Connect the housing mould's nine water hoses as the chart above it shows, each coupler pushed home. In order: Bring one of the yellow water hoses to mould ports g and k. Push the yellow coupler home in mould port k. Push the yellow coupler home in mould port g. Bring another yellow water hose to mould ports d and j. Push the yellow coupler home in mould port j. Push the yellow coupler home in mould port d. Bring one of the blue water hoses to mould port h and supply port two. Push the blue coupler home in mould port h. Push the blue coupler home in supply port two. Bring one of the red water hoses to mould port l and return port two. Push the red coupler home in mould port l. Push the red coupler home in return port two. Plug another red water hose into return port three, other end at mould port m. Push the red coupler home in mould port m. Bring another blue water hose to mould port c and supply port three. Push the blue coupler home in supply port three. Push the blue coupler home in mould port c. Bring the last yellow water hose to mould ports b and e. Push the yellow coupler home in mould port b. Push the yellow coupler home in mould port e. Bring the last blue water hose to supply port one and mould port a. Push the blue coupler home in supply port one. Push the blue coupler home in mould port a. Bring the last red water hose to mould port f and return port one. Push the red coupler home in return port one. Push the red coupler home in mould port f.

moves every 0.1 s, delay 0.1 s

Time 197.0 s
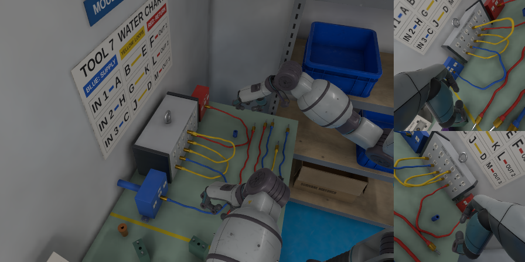C547 R557712477504596527402499520012t524535633i526581635m509554593e673701412 L516714352484597479580501440012t524465633i526419636m509446593e504658239

R521523505499511500500 L504525469500496500500e512504470
R516518504499508500500 L503520477500497500500e509503478
R511512502500506500500 L501513485500498500500
R506506502 L499507492
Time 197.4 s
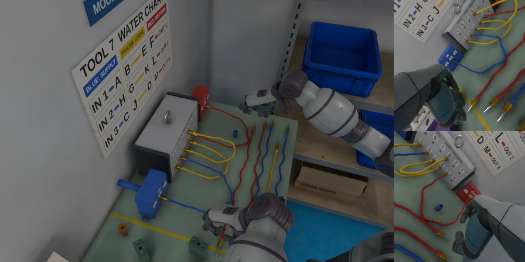C547 R563719479507597525405499531012t524535633i526581635m509554593e676703405 L517721343484597479582501443012t524465633i526419636m509446593e507659231

L500504497
hold
hold
hold
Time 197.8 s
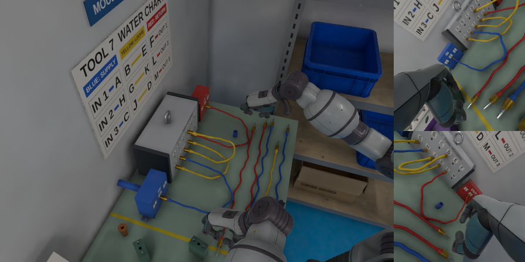C547 R564720479508596525405499533012t524535633i526581635m509554593e676704404 L517723341485597479583501444012t524465633i526419636m509446593e508659229

hold
hold
R500502499
R501504499 L501500500
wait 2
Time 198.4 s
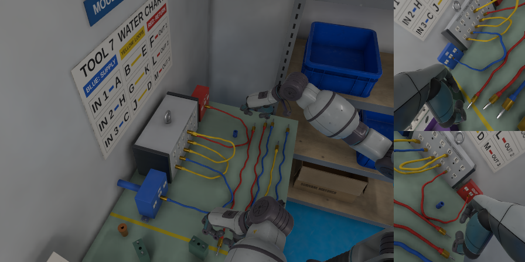C547 R565721479508596525405499533012t524535633i526581635m509554593e677704403 L517723341485597479583501444012t524465633i526419636m509446593e508659229

hold
Re495503495
Re485509485
Re475514477
Re471515474
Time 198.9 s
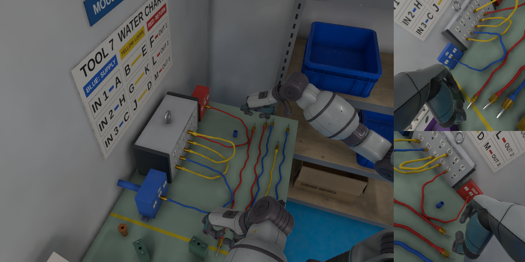C547 R565721479507596525405499533012t524535633i526581635m509554593e674705401 L518723341485597479583501444012t524465633i526419636m509446593e508659229

Re469514474
Re468512474
Re467510475
Re468508477
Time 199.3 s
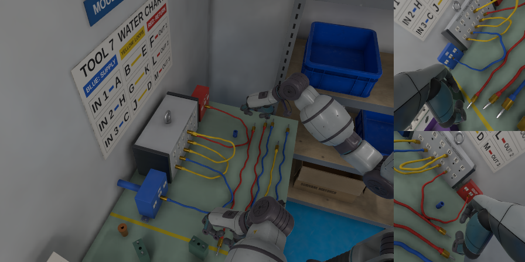C547 R565721479507597525405499532012t524535633i526581635m509554593e659712387 L517723341485597479583501444012t524465633i526419636m509446593e508659229

Re478505484
hold
hold
hold
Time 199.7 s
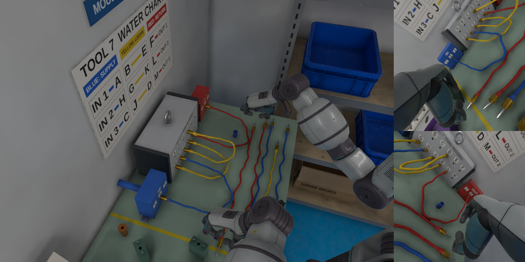C547 R565721479507597525405499532012t524535633i526581635m509554593e654713383 L517723341485597479583501444012t524465633i526419636m509446593e508659229

R500507500496500501500t500501500i500499500e509498508 L501507502503500497500
R499515499492500502500e519495516 L501515504507500495500
R499525497488500504500t500503499i500497499m500500498e528492522 L502524505510500493500
R498529496487499505500t500499500i500500501m499500500e522493517 L502526506512500492500
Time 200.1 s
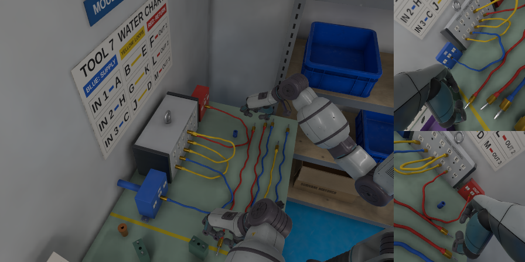C547 R565724479507598520405500533011t524535633i526581635m509554593e657712386 L518726342488598483583500444012t524465633i526419636m509446593e509660227

R500529497488499504500t500501500i500498500e511497508 L502527504511500493500
R500524499491500504500t500500501i500500501m500500501 L500523503509500495500
R500520500493500503500t500501500i500499499 L500521500506500496500
R499516499495500502500i500501500 L500517500505500497500
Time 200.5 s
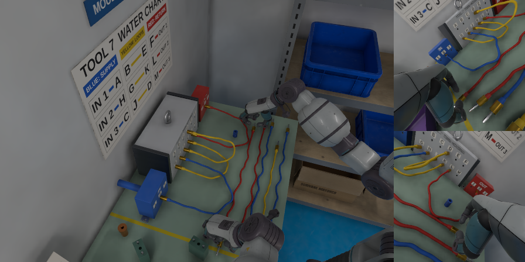C547 R564735477501600505405500532010t524536633i526579635m508554592e663711390 L519736345497600496583500444012t524465633i526419636m509446593e514662221

R499509499 L501511500
R500504499
hold
Rt500501500i500498500 Lt500499500i500501501
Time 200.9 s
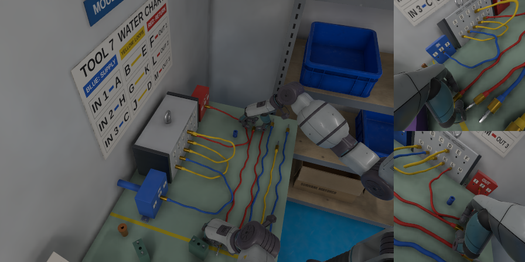C547 R564739476500600500405500532010t524537633i526580635m509554593e662711390 L519740345499600500583501444012t524465633i526419635m509446593e516663219

Rt500504500i501495500 Lt500495500i500505501
L501501500
Ri501495500 Li500505500
Rt500502500i500495500 Li500505500
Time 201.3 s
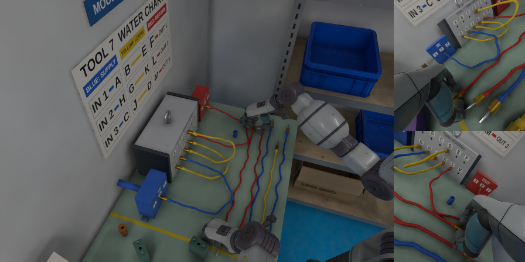C547 R564739476500600500405500532005t524540633i527577635m509554593e663711390 L519740345499600500583501444007t524462634i526423635m509446593e516663218

Rt500502500i500495500 Li500505500
Rt500503500i501495500 Lt500502499i500501500
Rt500499500i500498499 Lt501499498i500501499m500500498
Rt500502499i501496498m500500499 Lt501496497i501502498m500501496
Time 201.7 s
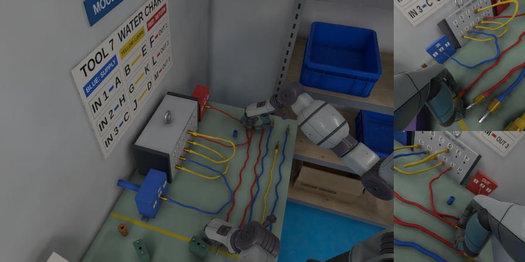C547 R564739476500600500405500532001t524541633i527573636m509554593e663711390 L519740345500600500583501444005t524461634i527427635m509446593e516663218

Rt500504498i500495497m500500496 Lt501495498
Ri501496498 Lt501495499i501504499m500500496
Ri501495498m500500496 Lm500500496
Rm500500496 Lt500496499m500500496
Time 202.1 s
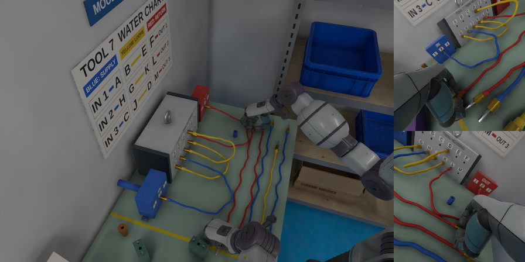C547 R564739476500600500405500532001t524541633i527572636m509554589e663711390 L519741345500600500583500444003t524460632i527427634m509446589e516663218

Rt501505498i501494497m500500496 L499500500i500505499m500500496
Rt501506498m500500496 Lt500495499m500500496
R500500499 L499500500m500500496
R500499499m500500496 L500500500
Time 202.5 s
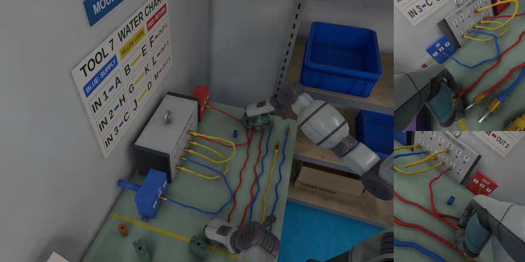C547 R564739476500600500405500532001t524541633i527571636m509554585e663711390 L519740345500600500583500444002t524460633i527428635m509446584e516663218

Lm500499497
R500500499
Rm500501498
Li501505498m500499499
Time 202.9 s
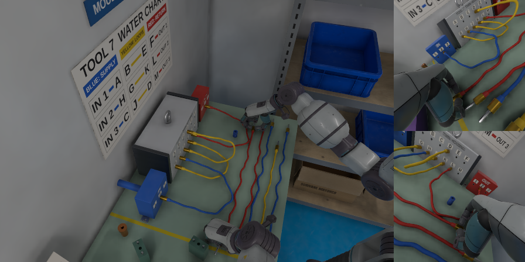C547 R564739476500600500405500532001t524542633i527572636m509554581e663711390 L519740345500600500583500444003t523459633i527428635m509445580e516663219

L500501501
R501499500 L500500501
R501496500 L500494501
R500492502 L501488502e495495502
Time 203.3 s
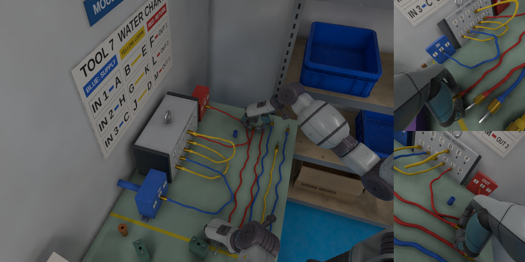C547 R564739476500600500405500532001t524542633i527572636m509555579e663711390 L519740345500600500583500444003t523459633i527428635m509444579e516663219

R500491509501501500500 L503486508e494497508
R501493516501501499500 L505488514e494502515
R502497523502501499500 L508491521e495507522
R502499526502502499500 L508491525
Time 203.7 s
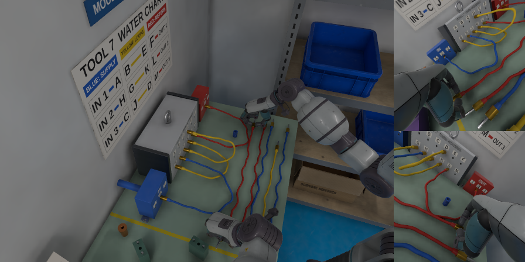C547 R564736480500600501406500533001t524542633i527571636m509555579e662710392 L521735349500600500583501444003t523459633i527428635m509444579e514662221

R502500527503502499500 L509491526
R502502525502502499500 L509493523
R501506517502501500500 L506496515
R500510507501501500500t500504498i501495498 L503498508
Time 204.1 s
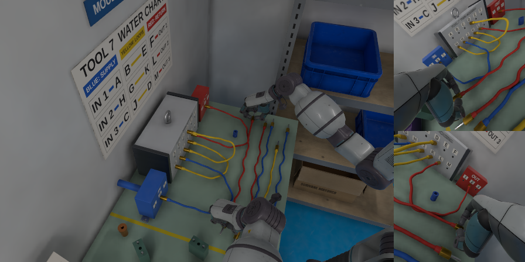C547 R565736491502600504406500535001t524542633i527571636m509555579e660709399 L524732359500600500583500444003t523459633i527428635m509444579e512666232

R500508501t500501499i500498499
R500503499t500499500i500501500
hold
Rt500499500i500502500 Lt502495498
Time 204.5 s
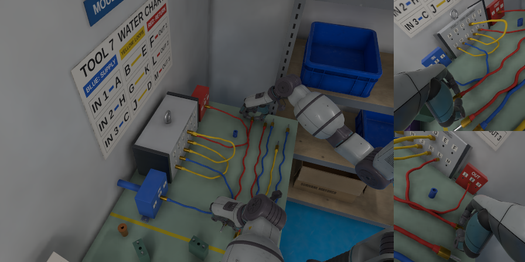C547 R565739491502600505407500536002t524541633i527572636m509555579e660709399 L524732360500600500583500444003t523459633i527428635m509444579e512667234

Rt500498500
Rt500496500i499503500
Rt500494500i499508500m500499504
Rm500500507
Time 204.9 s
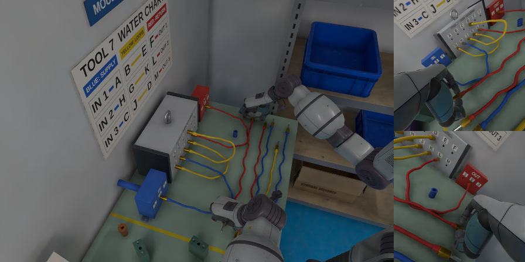C547 R565739491502600505407500536006t524538633i526575636m509555579e660709399 L524732360500600500583500444003t524460633i527428635m509444579e512667234

Rt500498500m500500507
Rm500500508
R499500499m500500506
R498500498m500500505
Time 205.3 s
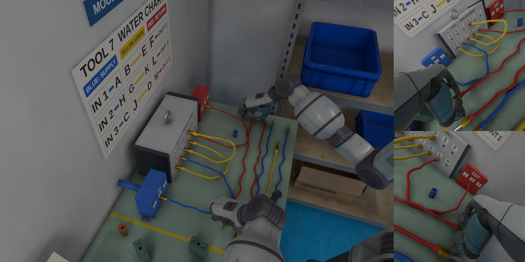C547 R565739491502600505407500536012t524535633i526581636m509554589e660709399 L524732360500600500583500444003t524460633i527428635m509444579e512667234

R498501496
R498503495
R498505496e497502494
R499505498
